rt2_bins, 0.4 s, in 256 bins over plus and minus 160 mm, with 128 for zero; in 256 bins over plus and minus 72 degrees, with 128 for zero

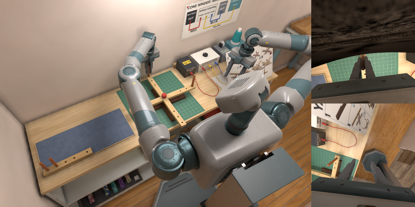R 407 -351 249, -3 14 -99, -97 -25 0, 60. L 766 0 115, 0 0 -100, 9 -100 0, 13. Base. Camera -155 410 1101, 54 -27 -80, -42 -90 3

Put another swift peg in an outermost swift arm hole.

0 128 128 128 128 128 128 135 128 128 128 128 128 128 255 128 128 128
